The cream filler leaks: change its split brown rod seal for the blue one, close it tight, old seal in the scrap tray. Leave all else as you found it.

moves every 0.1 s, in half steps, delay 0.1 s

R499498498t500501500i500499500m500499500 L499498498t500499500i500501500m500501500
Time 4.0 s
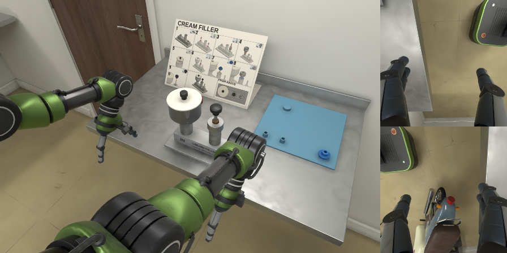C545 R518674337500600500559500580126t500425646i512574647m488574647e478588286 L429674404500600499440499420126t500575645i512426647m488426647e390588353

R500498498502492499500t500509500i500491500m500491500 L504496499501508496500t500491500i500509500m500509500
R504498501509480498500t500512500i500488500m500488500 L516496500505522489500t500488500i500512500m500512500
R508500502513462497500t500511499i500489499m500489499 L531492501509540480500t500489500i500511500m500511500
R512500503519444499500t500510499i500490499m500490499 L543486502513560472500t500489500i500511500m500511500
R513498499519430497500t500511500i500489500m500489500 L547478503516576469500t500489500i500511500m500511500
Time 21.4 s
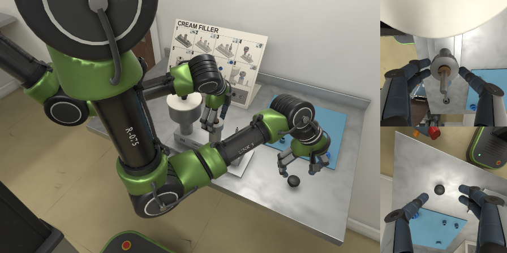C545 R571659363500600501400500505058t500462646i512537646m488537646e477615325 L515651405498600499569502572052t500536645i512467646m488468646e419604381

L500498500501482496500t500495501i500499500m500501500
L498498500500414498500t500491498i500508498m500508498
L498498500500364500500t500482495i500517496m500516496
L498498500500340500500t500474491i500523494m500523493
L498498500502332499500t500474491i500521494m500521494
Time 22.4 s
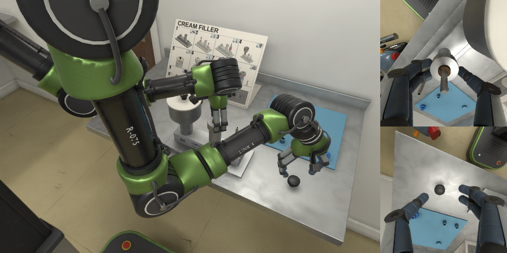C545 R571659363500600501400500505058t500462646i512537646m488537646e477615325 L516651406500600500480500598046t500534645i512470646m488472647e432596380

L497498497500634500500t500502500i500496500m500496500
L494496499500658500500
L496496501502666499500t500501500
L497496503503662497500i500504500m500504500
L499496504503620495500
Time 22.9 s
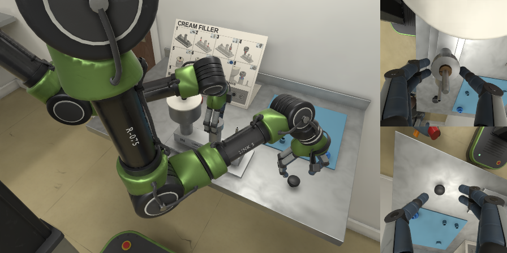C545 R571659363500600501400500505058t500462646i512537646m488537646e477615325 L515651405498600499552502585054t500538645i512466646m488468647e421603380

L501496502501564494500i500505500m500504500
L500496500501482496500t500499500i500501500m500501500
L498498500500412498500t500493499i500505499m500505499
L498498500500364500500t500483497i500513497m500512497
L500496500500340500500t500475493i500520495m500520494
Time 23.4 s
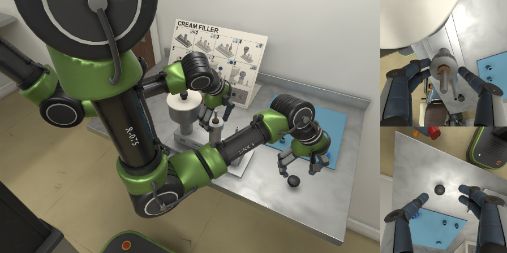C545 R571659363500600501400500505058t500462646i512537646m488537646e477615325 L515651405499600500578500562050t500536645i512468647m488471647e417605381

L502496500502330499500t500474492i500519495m500519494
L500496500504334499500t500481495i500514497m500514496
L498496500504376499500t500494499i500504499m500504499
L496496499504434501500t500501500i500499500m500498500
L496496499502516500500t500502500i500497500m500497500
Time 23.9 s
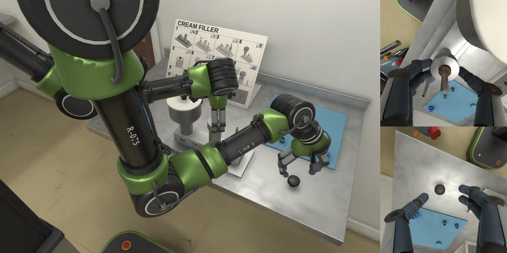C545 R571659363500600501400500505058t500462646i512537646m488537646e477615325 L516651405500600499489501599045t500534644i512471646m488474646e431597380

L497496497502584500500t500503500i500496500m500496500
L496496499500634500500
L494498499500658500500
L493496502500666498500
L495496503503660497500t500496501i500503501m500503501
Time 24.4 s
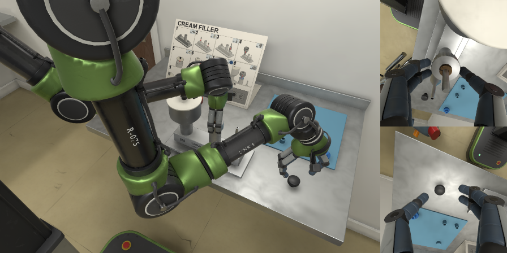C545 R571659363500600501400500505058t500462646i512537646m488537646e477615325 L516651405499600499532501595053t500538644i512467646m488469646e424601380

L499496506503620495500t500490501i500504501
L501496504503564495500t500495501i500504500m500503500
L500498502501482496500t500499500i500502500
L498500500500412498500t500491497i500511497m500511497
L498500500500364500500t500480494i500519495m500519495
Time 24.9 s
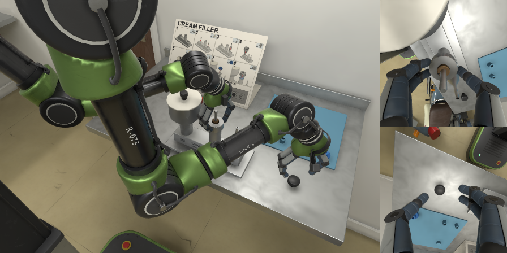C545 R571659363500600501400500505058t500462646i512537646m488537646e477615325 L516651405500600501585500553048t500534646i512468647m488470647e416606382

L498498500500340500500t500475492i500521494m500521494
L498498501502332499500t500475492
L498498501504336499500t500479494i500516496m500516496
L496496499504378501500t500493499i500505499m500505499
L497496497504434501500t500501500i500499500m500499500
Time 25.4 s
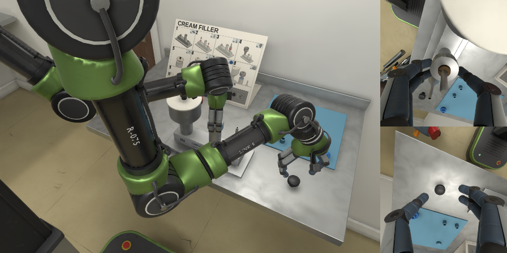C545 R571659363500600501400500505058t500462646i512537646m488537646e477615325 L516651406500600499507501600044t500533645i512471646m488473646e428599380

L497498497502516500500t500502500i500498500m500498500
L497498497500586500500t500503500i500496500m500496500
L494498499500634500500
L494498500500658500500
L496496501502666499500
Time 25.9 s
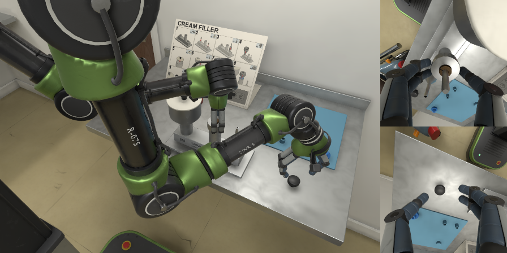C545 R571659363500600501400500505058t500462646i512537646m488537646e477615325 L516651405499600499512501599052t500538645i512468646m488470646e427599380

L498496501503662497500
L500496502503620495500
L501496502501572494500t500499500i500498500m500496500
L500496502t500498500
hold
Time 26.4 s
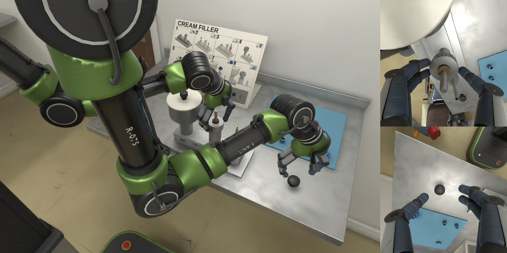C545 R571659363500600501400500505058t500462646i512537646m488537646e477615325 L516651405499600501586500551054t500538645i512466646m488468646e416606382

hold
hold
L496498499500500500500
Lt500496500i500504500m500504500
L496500499m500505500
L496500499500492500500t500496500i500505500
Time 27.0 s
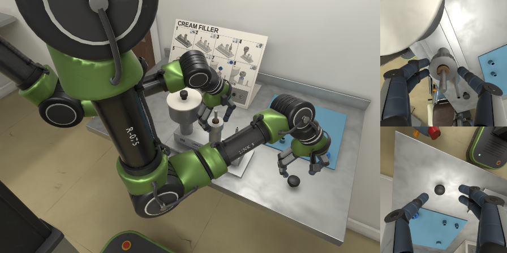C545 R571659363500600501400500505058t500462646i512537646m488537646e477615325 L516651405500600500588500547053t500535645i512466646m488466646e415606382

L496500499500450500500t500496500i500499500m500505500
L496500499500402500500t500491499i500507499m500506499
L498500500500360500500t500481495i500514497m500513497
L498500500502340500500t500473491i500520495m500519495
L498500501502330500500t500473491
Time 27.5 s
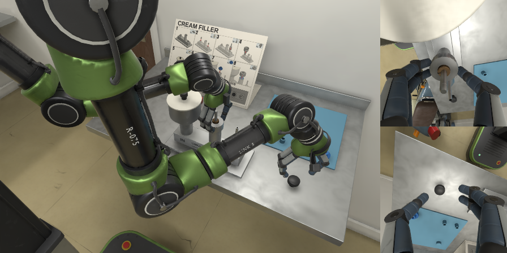C545 R571659363500600501400500505058t500462646i512537646m488537646e477615325 L516651405500600499565501576045t500533645i512469646m488471646e419604381

L496498499504336501500t500479494i500515497m500514497
L494498499504378501500t500493499i500505499m500505499
L494498499504436501500t500501500i500499500m500499500
L495498497502518500500t500502500i500498500m500498500
L495498497500586502500t500503500i500496500m500496500
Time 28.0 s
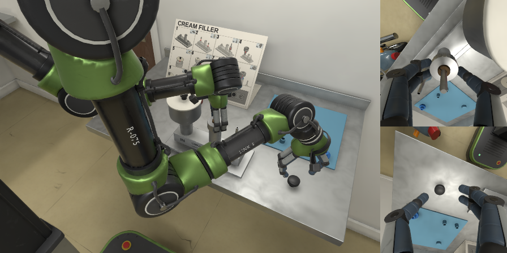C545 R571659363500600501400500505058t500462646i512537646m488537646e477615325 L516651406500600500480500598046t500533645i512469646m488471646e432596380

L495498497500634500500i500497500
L496496499500658500500i500498500
L496496501500666498500
L500496502501662496500t500500501i500504501m500504501
L500496502503620495500
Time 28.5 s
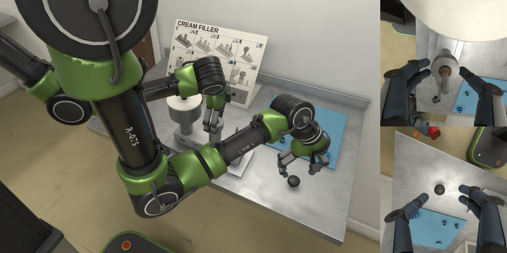C545 R571659363500600501400500505058t500462646i512537646m488537646e477615325 L515651405498600499552502585054t500537645i512466646m488467646e421603380

L500496502503564495500i500505500m500505500
L498496501501482496500t500499500i500501500m500501500
L498498501500412498500t500492499i500506499m500505499
L498498500500364500500t500483496i500513497m500512497
L500498498500340498500t500474492i500519495m500520494
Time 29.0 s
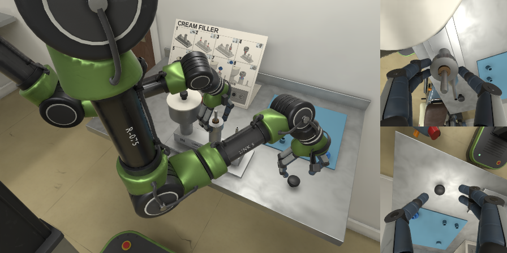C545 R571659363500600501400500505058t500462646i512537646m488537646e477615325 L515651405499600500578501563049t500536646i512469647m488471647e417605381

L500498498502332499500t500473491i500519494m500520493
L499496498504336499500t500480495i500514497m500515496
L499496498504378501500t500494499i500505499m500505499
L497496497504434501500t500501500i500499500m500499500
L497496497502516500500t500502500i500497500m500497500
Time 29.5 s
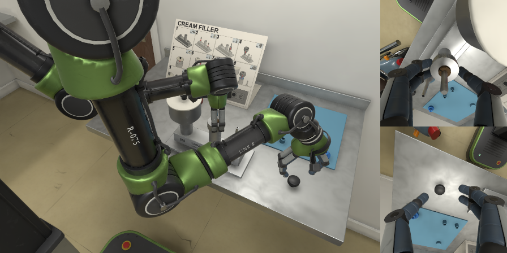C545 R571659363500600501400500505058t500462646i512537646m488537646e477615325 L516651406500600499488501599045t500534645i512471646m488473646e431597380

L496498499500586500500t500503500i500496500m500496500
L496498499500634500500m500496500
L494498500502658500500
L495496503502666499500
L497496503503662497500t500496500i500504500m500504500
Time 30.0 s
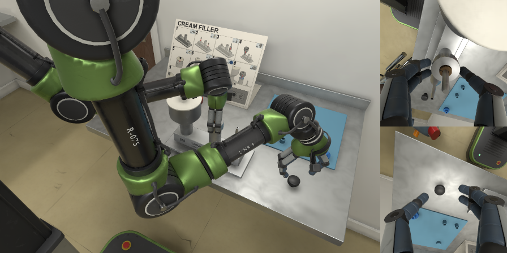C545 R571659363500600501400500505058t500462646i512537646m488537646e477615325 L516651405499600499532501595053t500538645i512468646m488468646e424601380

L499496504501620496500t500490500
L501496502501564494500t500495500i500504500
L500498500501482496500t500497500
L498498500500414498500t500488497i500512497m500511497
L498498500500364500500t500478494i500520495m500519495
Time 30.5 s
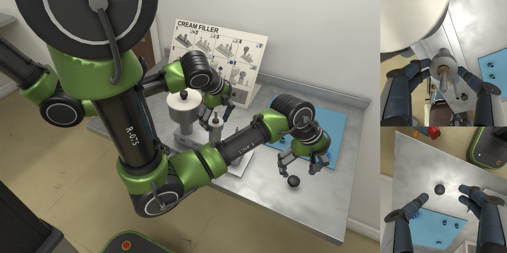C545 R571659363500600501400500505058t500462646i512537646m488537646e477615325 L515651405500600500585500553048t500534645i512469647m488470647e416606382

L500498500502340500500t500475492i500521494m500520494
L500496500502332499500t500473491i500522494m500520494
L498496500504336499500t500479494i500517496m500515496
L496496499504378499500t500493499i500506499m500505499
L497496497504434501500t500501500i500499500m500499500
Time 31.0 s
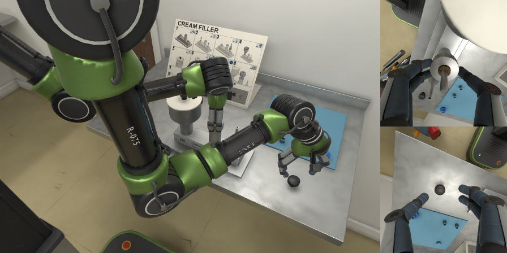C545 R571659363500600501400500505058t500462646i512537646m488537646e477615325 L516651406500600499506501600044t500533645i512471646m488473646e428599380

L497496497501516502500t500502500i500498500m500498500
L497496497500586502500t500503500i500496500m500496500
L494496499500634500500
L494496500500658500500
L494496500500666498500
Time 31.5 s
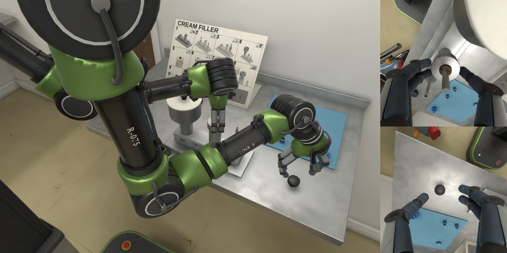C545 R571659363500600501400500505058t500462646i512537646m488537646e477615325 L516651405499600499512501599052t500538645i512468646m488470646e428599380

L497496503501662496500t500496501i500504501m500503501
L499498504501620494500t500500501
L501498504501564494500i500505500
L500498502501482496500t500495499i500503499m500503499
L498498501500414498500t500483496i500511497m500511497
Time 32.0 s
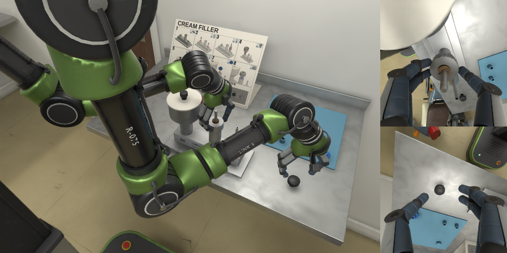C545 R571659363500600501400500505058t500462646i512537646m488537646e477615325 L515651405499600500585501552051t500537646i512469647m488471647e416605382

L498498500500364500500t500474492i500519494m500519494
L500498498502340500500t500474492i500520494m500520494
L499496498502330499500t500473491i500521494m500521494
L499496498504336499500t500480495i500516496m500516496
L496496499504376499500t500493499i500505499m500505499
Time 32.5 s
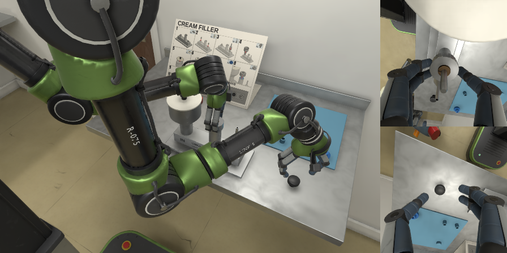C545 R571659363500600501400500505058t500462646i512537646m488537646e477615325 L516651405499600498528502596044t500533645i512471646m488473646e425601380

L496496499504432501500t500501500i500499500m500499500
L497496497502514500500t500502500i500497500m500497500
L497498497501584502500t500502500i500496500m500496500
L497498497500634500500
L496498499502658500500
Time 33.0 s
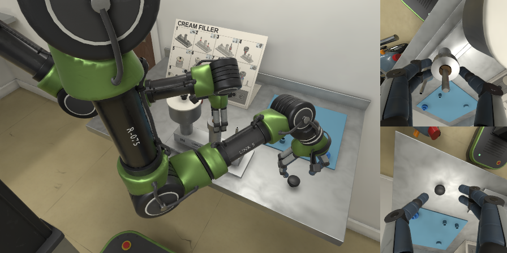C545 R571659363500600501400500505058t500462646i512537646m488537646e477615325 L516651405500600500493500600050t500537645i512469646m488471646e430597380

L496496501500668498500
L497496503503662497500t500500501i500504500m500503500
L499496504501620494500
L499496504501562494500
L500496502501482496500t500496499i500501500
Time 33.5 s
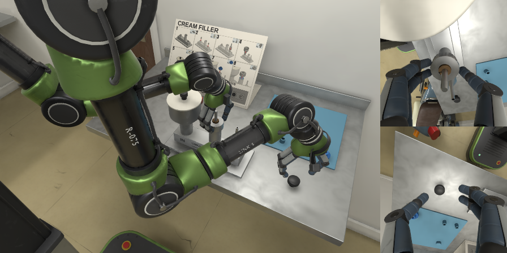C545 R571659363500600501400500505058t500462646i512537646m488537646e477615325 L515651405498600500581501559051t500538646i512469646m488471646e417605381

L498498501500412500500t500487497i500508498m500508498
L498498500500364500500t500478494i500516496m500515496
L500498500502340500500t500475492i500520494m500520494
L498496500502330499500i500519495
L499496498504336499500t500480495i500516496m500515496
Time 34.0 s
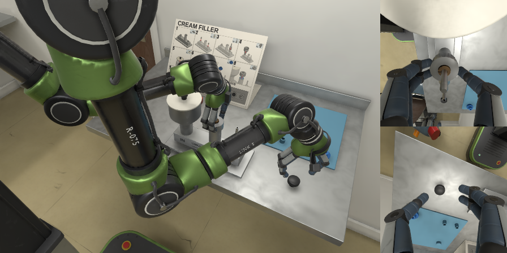C545 R571659363500600501400500505058t500462646i512537646m488537646e477615325 L516651405499600499548502588044t500533644i512471646m488473646e422603380

L497496497504376499500t500493499i500505499m500505499
L497496497504434501500t500501500i500499500m500499500
L497496497502516500500t500502500i500497500m500497500
L496496499501584502500t500502500i500496500m500496500
L494496499500634500500
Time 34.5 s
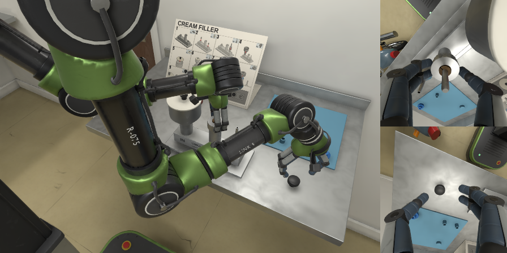C545 R571659363500600501400500505058t500462646i512537646m488537646e477615325 L516651405500600500481500598048t500536644i512470646m488472646e432596380

L494498500502656500500
L493498502500666498500
L497496503503660497500
L499496504503620495500
L500494502501572494500t500499500i500499500m500499500
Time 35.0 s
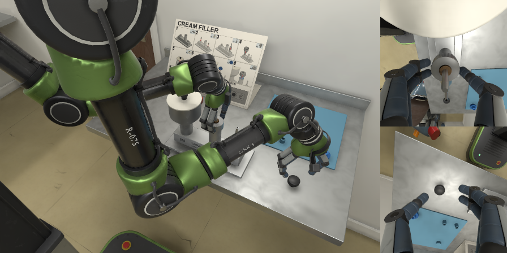C545 R571659363500600501400500505058t500462646i512537646m488537646e477615325 L515651405498600499569502572053t500538645i512467646m488469646e419604381

L500496502501532496500t500498500i500498500m500496500
Li500498501
hold
Lt500500501
Lm500499501
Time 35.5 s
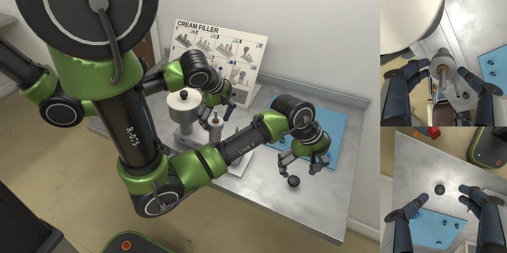C545 R571659363500600501400500505058t500462646i512537646m488537646e477615325 L516650405500600501588499547054t500536645i512465647m488466646e415606382

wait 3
L495500497
hold
hold
L496498499
hold
hold
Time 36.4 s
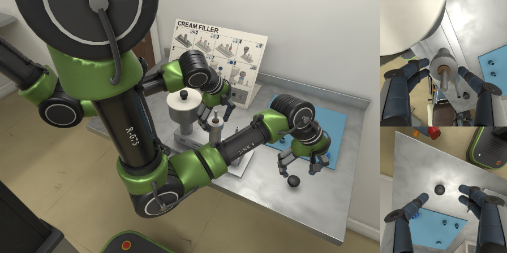C545 R571659363500600501400500505058t500462646i512537646m488537646e477615325 L515650405500600501588500547055t500536646i512465647m488465647e415606382

Lt500495500i500505500m500505500
L498500500500492500500
L498500500500450500500t500495500i500505500m500505500
L497500497500402502500t500499500i500501500m500501500
L497500497500362500500t500489497i500508498m500507498
L499500498502340500500t500478494i500515496m500515496
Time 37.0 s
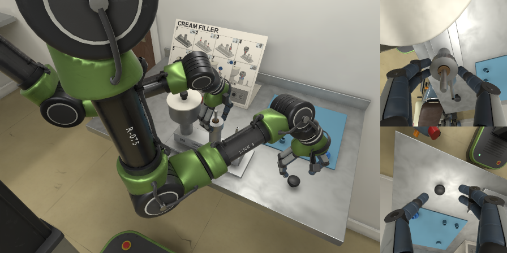C545 R571659363500600501400500505058t500462646i512537646m488537646e477615325 L515650405499600500572501569049t500534646i512469647m488469647e417605381

L498500500502332499500t500471490i500520494m500520494
L496498499504336501500t500478494i500514497m500513497
L494496499504378501500t500493499i500505499m500504499
L495496497504434501500t500502500i500499500m500498500
L495496497502518500500t500503500i500497500m500497500
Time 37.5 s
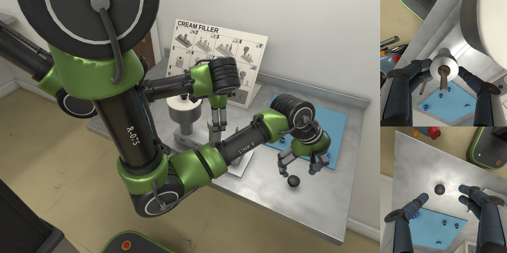C545 R571659363500600501400500505058t500462646i512537646m488537646e477615325 L516651406500600500483500599046t500534645i512470646m488472646e431597380

L497498497500586500500t500504500i500496500m500496500
L494498499500636500500t500502500
L496498499500658500500
L496498501502666499500
L500496502503662497500i500504501m500503501
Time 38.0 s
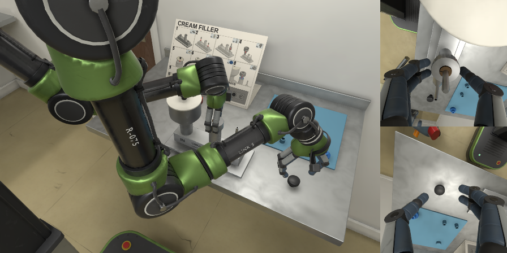C545 R571659363500600501400500505058t500462646i512537646m488537646e477615325 L515651405499600499542502591054t500538645i512467646m488468646e424601380

L501496502503620495500m500504501
L501496502501564494500i500504500
L500496500501482496500t500497500i500502500m500501500
L498498500500412500500t500488498i500508498m500507498
L498498500500364500500t500479495i500516496m500515496
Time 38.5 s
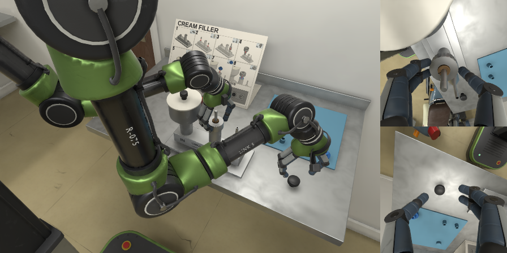C545 R571659363500600501400500505058t500462646i512537646m488537646e477615325 L515650405500600500582500557050t500536645i512469647m488471647e416606382

L500498500500340498500t500474492i500521494m500520494
L498496500502330499500i500519495
L498494500504336499500t500480495i500516496m500515496
L496494499504376501500t500493499i500505499m500505499
L496494499504434501500t500501500i500499500m500499500
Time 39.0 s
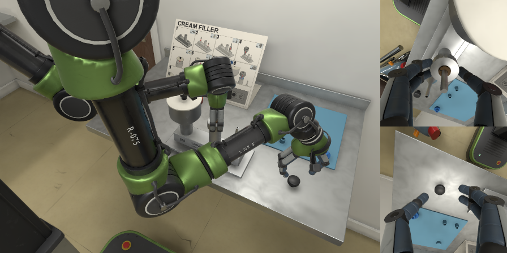C545 R571659363500600501400500505058t500462646i512537646m488537646e477615325 L516651406500600499497501600044t500534644i512471646m488473646e428599380

L497496497502516500500t500502500i500497500m500497500
L497496497502586500500t500503500i500496500m500496500
L494498499500634500500
L494498500500658500500
L495498503500666498500
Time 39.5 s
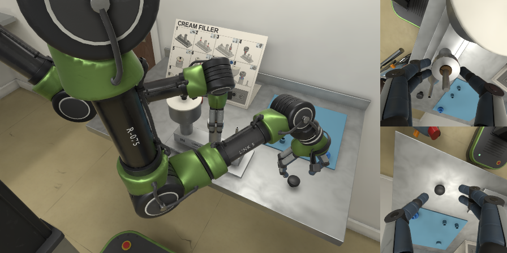C545 R571659363500600501400500505058t500462646i512537646m488537646e477615325 L515650405499600499522501598053t500538645i512468646m488469646e427599380

L497496503501660496500t500500501i500504500m500503500
L499496504503620495500
L500496502503562495500i500504500
L500498500501482496500t500496500i500502500
L498500500500412498500t500487498i500509499m500508499
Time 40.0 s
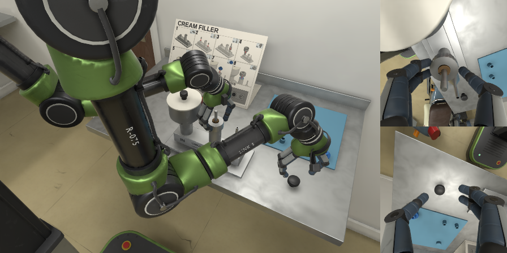C545 R571659363500600501400500505058t500462646i512537646m488537646e477615325 L515650405500600501586500551051t500538646i512469647m488471646e416606382

L500500500500364500500t500478494i500516496m500515496
L500498500500340498500t500474492i500520494m500520494
L500498500502332499500m500518494
L498498500504336499500t500480495i500516496m500516496
L498496500504376501500t500493499i500505499m500505499
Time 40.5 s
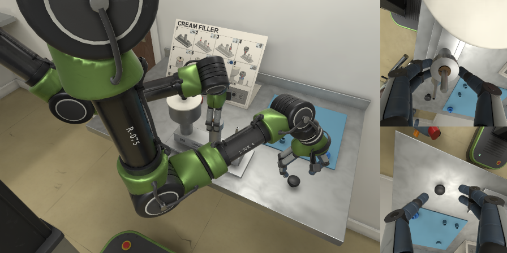C545 R571659363500600501400500505058t500462646i512537646m488537646e477615325 L515651405500600499517501598044t500533645i512472646m488473646e424601380

L496496499504432501500t500501500i500499500m500499500
L496496499502516500500t500502500i500498500m500498500
L496496499502586500500t500503500i500496500m500496500
L496496499500634500500
L494498499500658500500
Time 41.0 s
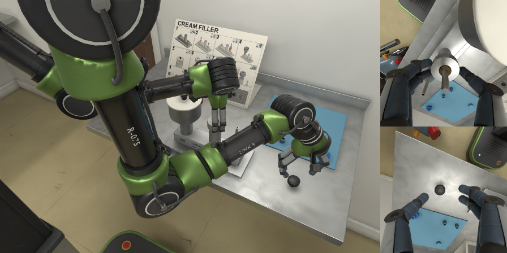C545 R571659363500600501400500505058t500462646i512537646m488537646e477615325 L516650405499600499502501600051t500538645i512469646m488470646e430597380

L496498501500666498500
L498498501503660497500t500500501i500504501m500503501
L499496504503620495500
L500494502501564494500i500505500m500503500
L498496501501482496500t500492499i500504499m500504499
